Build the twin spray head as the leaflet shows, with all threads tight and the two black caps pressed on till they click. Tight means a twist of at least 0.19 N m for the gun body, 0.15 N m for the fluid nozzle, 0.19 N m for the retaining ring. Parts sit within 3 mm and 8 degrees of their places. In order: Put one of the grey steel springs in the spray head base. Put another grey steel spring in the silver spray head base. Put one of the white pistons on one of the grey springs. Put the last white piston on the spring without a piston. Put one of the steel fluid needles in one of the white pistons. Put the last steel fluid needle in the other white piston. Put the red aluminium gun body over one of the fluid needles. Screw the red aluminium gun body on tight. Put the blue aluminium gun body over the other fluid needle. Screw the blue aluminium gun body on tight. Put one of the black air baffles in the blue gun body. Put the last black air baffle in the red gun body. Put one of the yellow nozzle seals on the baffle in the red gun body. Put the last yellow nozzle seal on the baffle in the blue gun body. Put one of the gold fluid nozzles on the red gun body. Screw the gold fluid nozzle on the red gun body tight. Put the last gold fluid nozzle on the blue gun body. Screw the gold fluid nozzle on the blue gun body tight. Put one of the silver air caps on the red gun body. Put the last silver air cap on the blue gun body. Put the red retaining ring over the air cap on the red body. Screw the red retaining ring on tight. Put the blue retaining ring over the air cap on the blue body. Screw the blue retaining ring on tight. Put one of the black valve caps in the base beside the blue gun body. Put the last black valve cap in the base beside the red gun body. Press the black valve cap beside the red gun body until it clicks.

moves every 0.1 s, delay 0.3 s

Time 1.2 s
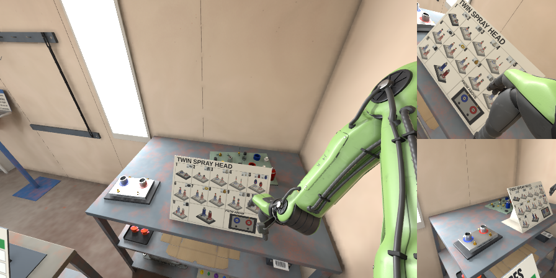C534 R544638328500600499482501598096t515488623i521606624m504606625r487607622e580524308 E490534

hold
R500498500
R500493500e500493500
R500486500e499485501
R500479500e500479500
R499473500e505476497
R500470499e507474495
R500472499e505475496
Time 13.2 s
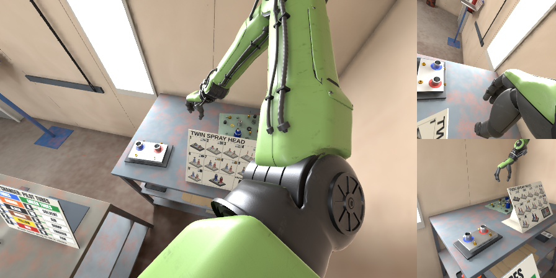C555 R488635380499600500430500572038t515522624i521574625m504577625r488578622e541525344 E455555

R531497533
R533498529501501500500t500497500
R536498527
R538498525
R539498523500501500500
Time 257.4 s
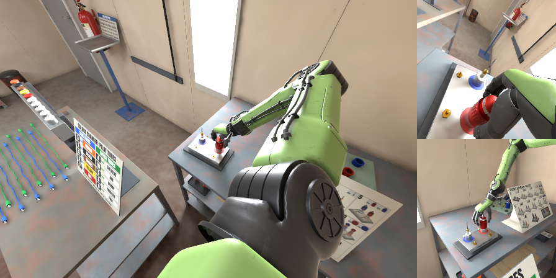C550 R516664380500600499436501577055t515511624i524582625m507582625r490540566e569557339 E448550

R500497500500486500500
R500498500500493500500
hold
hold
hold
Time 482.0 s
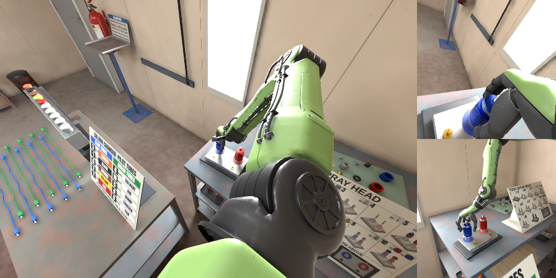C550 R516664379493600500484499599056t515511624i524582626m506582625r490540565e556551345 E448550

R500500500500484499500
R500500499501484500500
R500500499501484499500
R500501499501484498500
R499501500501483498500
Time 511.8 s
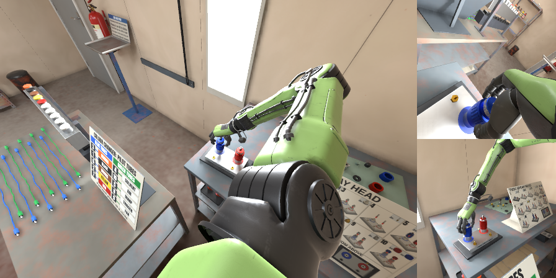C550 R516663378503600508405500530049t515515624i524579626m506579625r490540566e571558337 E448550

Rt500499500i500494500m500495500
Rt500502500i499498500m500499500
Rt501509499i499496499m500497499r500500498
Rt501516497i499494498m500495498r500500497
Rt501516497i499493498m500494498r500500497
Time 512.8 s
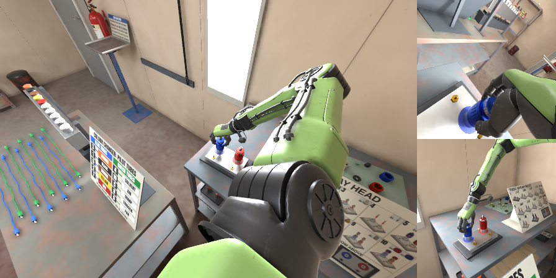C550 R516664378503600508405500530037t515520624i524572625m506573625r490540562e571558337 E448550

R500502501495516502500r500501498
R501502501495516502500
R501503501497516501500i499492499r500501498
R500504500500517499500
R500504499502517498500
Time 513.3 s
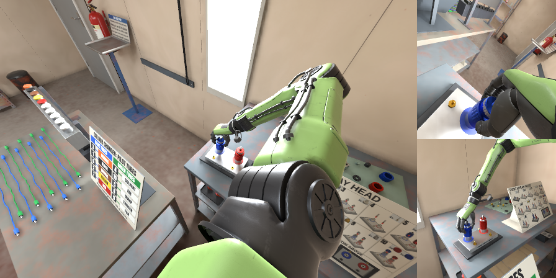C550 R516664379501600500414501551037t514520624i524571625m506572625r490541558e571558338 E448550

R500503499503516498500
R501502500502516498500
R502501500500516500500t504517497r500501500
R502500500499517501500
R502500500498517502500
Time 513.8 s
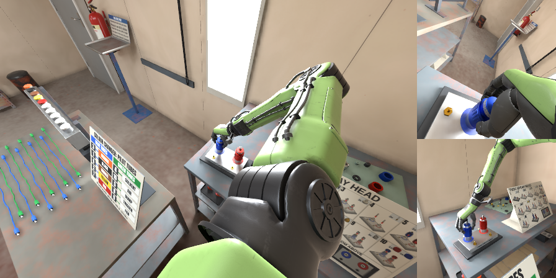C550 R516664379501600500433501574037t514519624i524570625m506572625r490542556e570558339 E448550

R501500500499516501500
R501501500500516501500
R500501500500516501500
R500501500500517503500
R501501500500517505500
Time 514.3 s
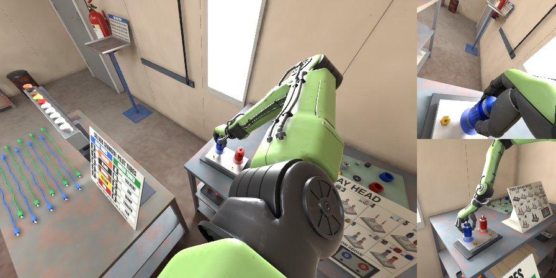C550 R516664379500600499457501590037t515519624i524571626m506572625r490543556e565554341 E448550

R502501500499516508500
R502500500499512507500
R501500500499507504500
Rt501508499i499496499m500496499
Rt499500500i500499500m500499500
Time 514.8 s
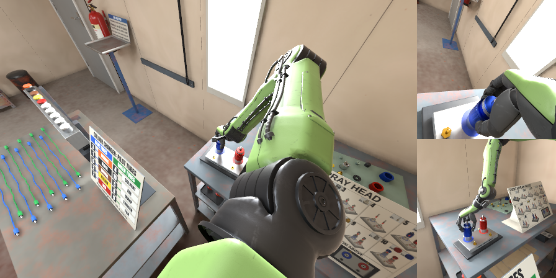C550 R516664379492600500485499599037t515520624i524571626m506572625r490543556e557551345 E448550

Rt500499500i500501500m500502500
Rt500497500i500503500m500503500
Rt500497500i500504500m500504500
Rt500492500i500510500m500507500r500499502
Rt500494500i500509500m500507500r500499505
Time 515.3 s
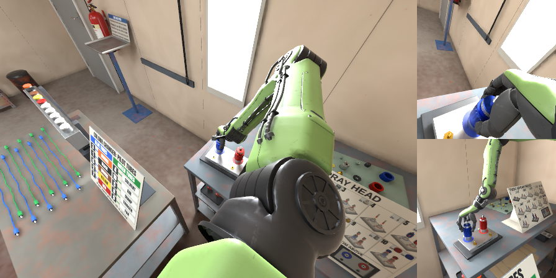C550 R516664379488599500491499600039t515518624i524572626m506573625r490543556e557551345 E448550

Rr500499505
Rr500499506
Rr500499505
R500500500500496498500r500499504
R499500499501490494500r500499502
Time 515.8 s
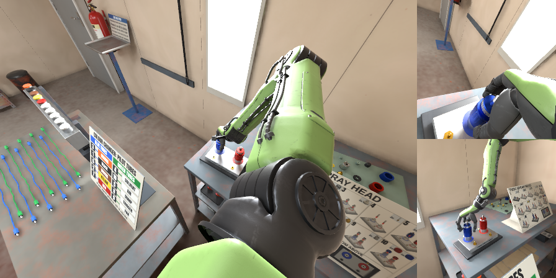C550 R516664379488599500491499600057t515511624i524583626m506582625r490542561e557551345 E448550

R499500500501486492500
R498500500500484493500
R499499500499484495500
R500499499499484498500
R501499500500484499500
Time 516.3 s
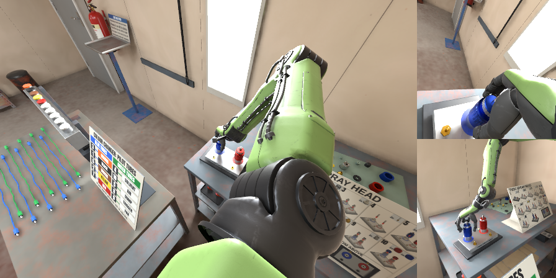C550 R516664379497600500476499597057t515510624i524583626m506582625r490540566e557551345 E448550

R500500499501483500500
R499501499501484499500
R499502499502484498500
R499502500501484499500
R499502500498484501500
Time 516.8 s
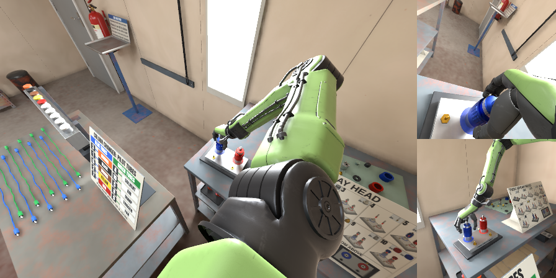C550 R516664379501600499449501586057t515510624i524583626m506582625r490540566e566555340 E448550

R500500501497484502500
R501499500497484502500
R500498500499484502500
R500498499501484500500
R500498499504484499500
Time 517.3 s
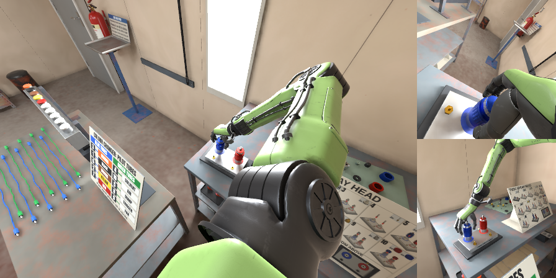C550 R516665379501600498426502568057t515510624i524583626m506582625r490540566e570558338 E448550

R499498499505484498500
R499498499505484498500
R500498499505484498500
R500499499504488498500
R500499499503494499500
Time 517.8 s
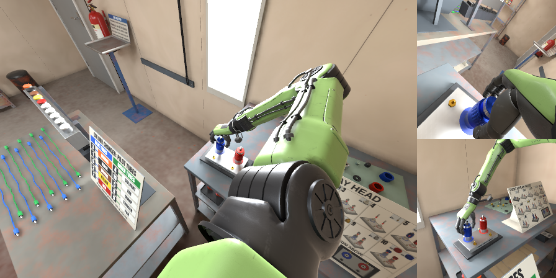C550 R516664379502600503410500543057t515510624i524583626m506582625r490540566e571558337 E448550

hold
R500500499500500500500
hold
Rt500506500i499495499m500495500
hold
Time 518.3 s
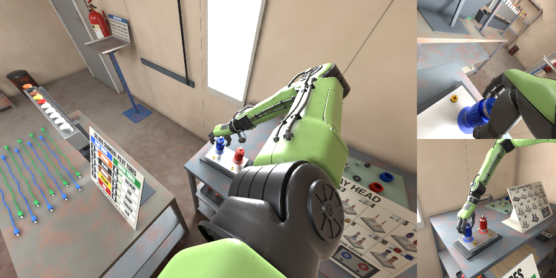C550 R516663378503600509405500530057t515510624i524583626m506582625r490540566e571558338 E448550

Ri500495500m500495500
Rt500504500i500496500m500495500
Rt500504500i500495500m500495500
Rt500504500i500495500m500495500
Rt500504500i500496500m500495500
Rt500499500i500496500m500501500
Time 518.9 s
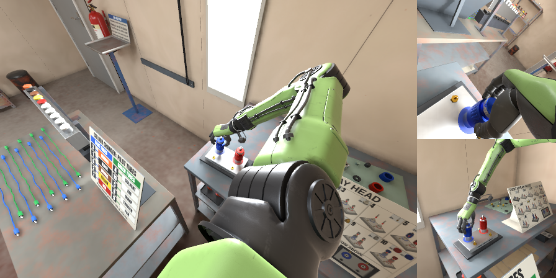C550 R516663378503600508405500530045t515516624i524577625m506576625r490540566e571558338 E448550

Rt500503500i500499500m500499500
Rt500510498i500497499m500496498r500500498
R500500501499503501500t501513498i499496499m500494498r500500497
R500501501496510502500t500511498r500500497
R499501501495515502500t500511498i499495499m500494499r500500497
R499501501494516502500r500500497
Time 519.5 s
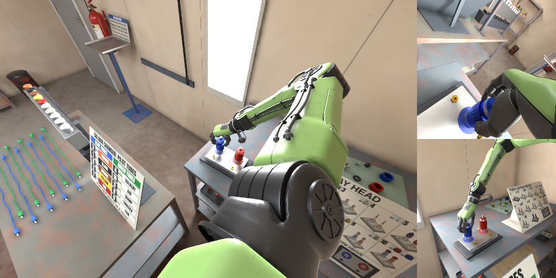C550 R516663378503600508405500531038t515519624i524572625m506573625r490540565e571558338 E448550

R500502501495516502500t502513498i500495499m500494499r500500497
R501502501496516502500t503515497i500495499m500493498r500500497
R500503501497516501500t503517497i499494499r500501497
R500503500499517499500
R500503500501517498500r500501498
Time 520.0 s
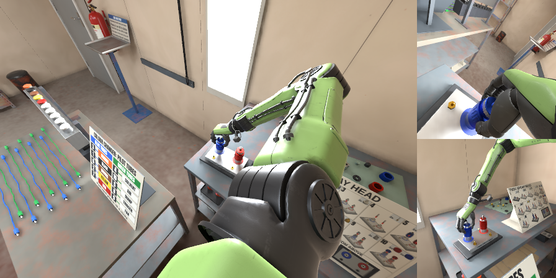C550 R516664379500600499416501554037t514519624i524571625m506572625r490540560e571558338 E448550

R500502499503516497500r500501498
R500502499503516498500
R501501500501516500500
R501500500499517502500
R501500501498517502500
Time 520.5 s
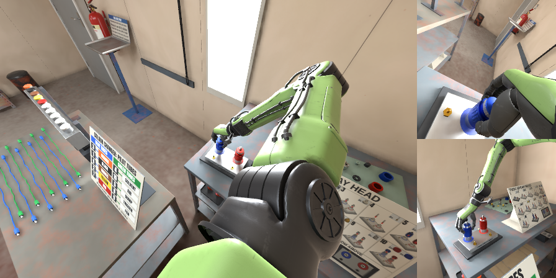C550 R516664379502600500435501576037t514519624i523571625m506572624r490542556e570557339 E448550

R501500500498516501500
R501500500499516500500
R501501500500517501500
R500501500501517503500t502514498i499495499m500494499r500501500
R501501500500516505500t502515497i499494499m500493499
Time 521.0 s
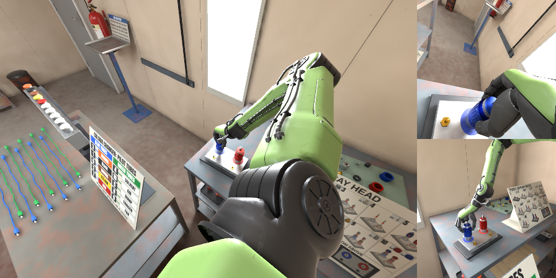C550 R516664379500600498459501591037t515520624i524571625m506572625r490542556e564554342 E448550

R501501500499516508500t503516497
R501500500499513507500m500492498
hold
R500501499500502501500t501508499i500496499m500496499
Rt499500500i500499500m500500501
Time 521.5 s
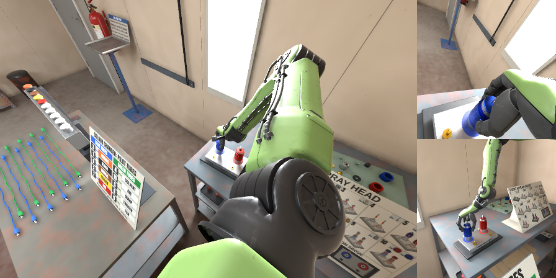C550 R516664379491600499487499599037t515520624i523571625m506572625r490543556e556551346 E448550

Rt499498500i500501500m500502500
Rt500497500i500503500m500502500
R500500500t500496500i500504500m500503500
Rt500493500i500508500m500508500r500499502
Ri500508500r500498506
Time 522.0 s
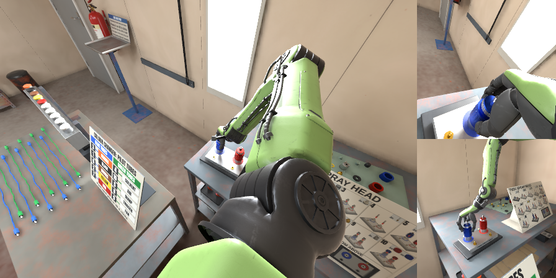C550 R516664379489599500491499600040t515518624i524573625m506574625r490543556e556551345 E448550

Rr500497507
Rr500498506
Rr500500504
R499500500500496498500r500500503
R499500499501490494500
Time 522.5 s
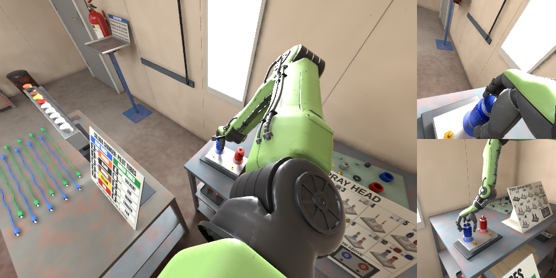C550 R516664379489599500491499600056t515511624i524582625m506582625r490540562e556551345 E448550

R498500499501486492500r500500501
R499500499500484493500
R500499500500483496500
R501499500499484498500
R501500500500484499500
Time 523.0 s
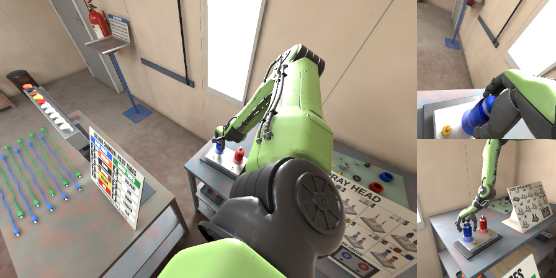C550 R516664379497600499476500597057t515511624i524583625m506583625r490540566e556551345 E448550

R500501499501484499500
R499501499501484499500
R499502499501484499500
R500502500500484499500
R500502500499484501500
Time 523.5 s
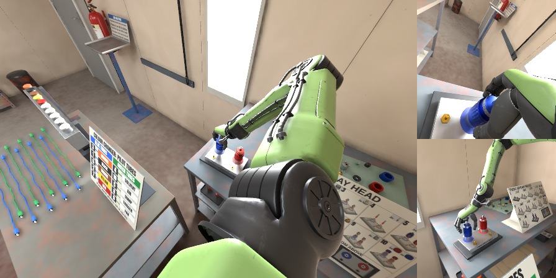C550 R516664379501600499449501586057t515511624i524583625m506583625r490540566e566555340 E448550

R500500501497484502500
R500498501497484503500
R501498500499484502500
R500498499502484500500
R500497499504484499500
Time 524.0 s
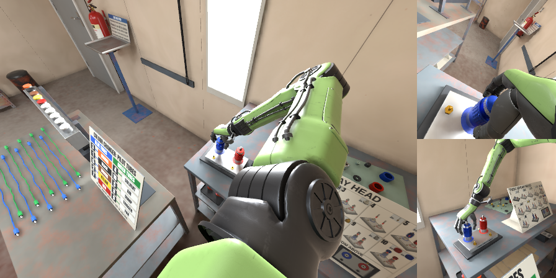C550 R516665379501600498426502568057t515511624i524583625m506583625r490540566e570558338 E448550

R499497499505484498500
R500498499505484498500
R499499499505484497500
R499499499504487498500
hold
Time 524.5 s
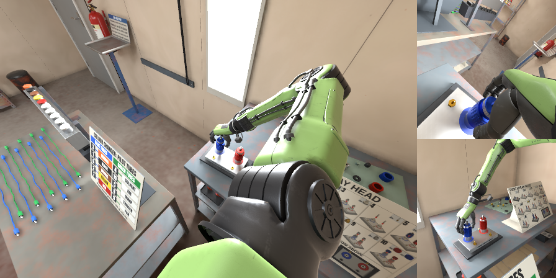C550 R516664379502600503410500544057t515511624i524583625m506583625r490540566e571558337 E448550

hold
hold
Rt500506500i500495500m500495500
hold
Ri500495500m500495500
Rt500504500i500495500m500495500
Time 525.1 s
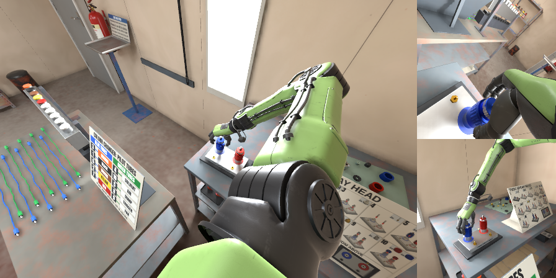C550 R516663379503600508405500530057t515511624i524583625m506582625r490540566e570558338 E448550

Rt500504500i500495500m500495500
Rt500504500i500495500m500495500
Rt500499500i500495500m500495500
Rt500498500i500495500m500499500
Rt500504500i500499500m500498499
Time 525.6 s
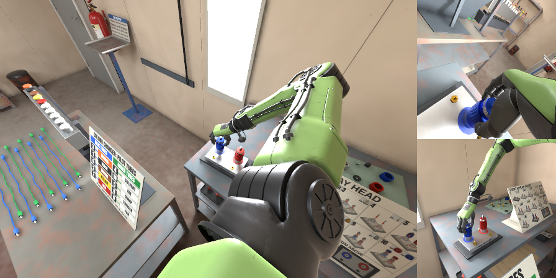C550 R516663379503600508405500530041t515517624i524574625m506574625r490540566e570558338 E448550

Rt501511498i499497499m500496498r500500498
R501500500499503500500t501517497i499494498m500493497r500500497
R501501500497509501500t501516497i499493498m500493498r500500497
R500501501495514502500i499491499m500491498r500500497
R500501501495517502500t501515498i499492499r500500497
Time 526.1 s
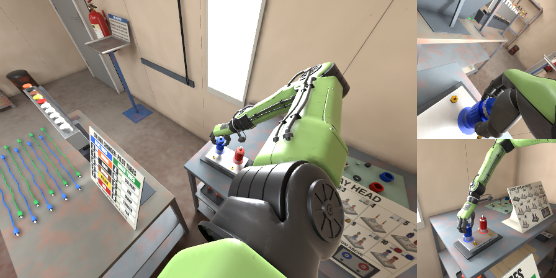C550 R516663378503600508405500531038t515518624i524571625m506572625r490540565e570558338 E448550

R500502501495517502500r500500497
R501502501496516502500t502516497r500500497
R501503500497516501500
R501504500499517499500t503517497r500501498
R501504499501517498500
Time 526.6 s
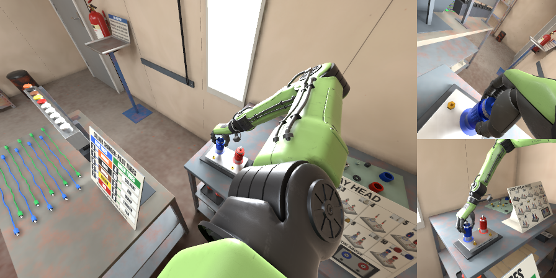C550 R516664379500600499416501554037t514518624i524570625m506571625r490540560e570558338 E448550

R501503499503516497500
R501502499502516498500r500501498
R501501499500516500500
R501501499499517502500
R501500499499517502500t504517497r500501500
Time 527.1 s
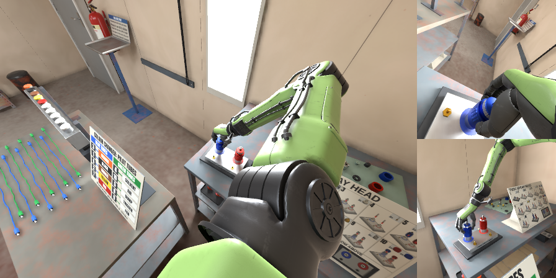C550 R516664380502600500435501576037t514518624i524570625m506571625r490541557e570557339 E448550

R501500499499516501500
R500501499499516500500
R500501499500516501500
R500501499500516503500
R501501499500517505500
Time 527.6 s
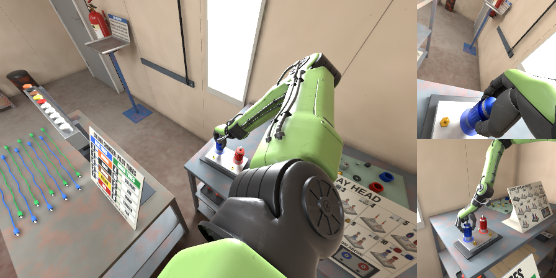C550 R516664379500600499459501591037t515519624i524570625m506571625r490543556e565554341 E448550

R501501499499517508500
R501501499499513507500
R501501499499506504500
Rt501508499i500496499m500496499
Rt499500500i500499500m500499500
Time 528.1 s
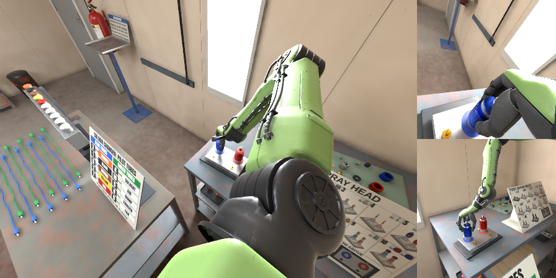C550 R516664379491600500487499599037t514519624i524570625m506571625r490543556e556551346 E448550

Rt500498500i500501500m500501500
Rt500497500i500503500m500503500
Rt500496500i500504500m500504500
Rt500493500i500510500m500509500r500499502
R500499499t500495500i500509500m500508500r500499505
Rr500497506
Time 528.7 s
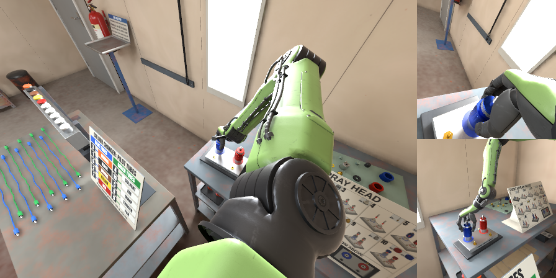C550 R516664379489599500490499600040t515517624i524572626m506573625r490543556e556551345 E448550

Rr500498506
Rr500499505
R499500500500497498500
R499500500501491494500
R498500500501486492500
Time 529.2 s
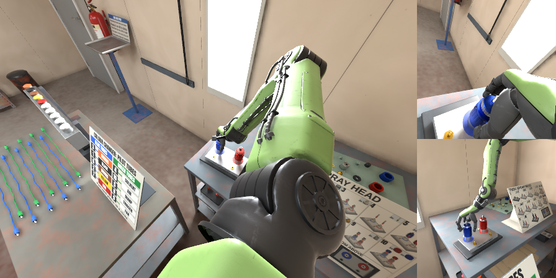C550 R516664379489599500490499600057t514511624i524583626m507583625r490540563e557551345 E448550

R498500500500484493500
R499499500499484496500
R501499499499484498500
R501500499500483499500
R500500499501483499500
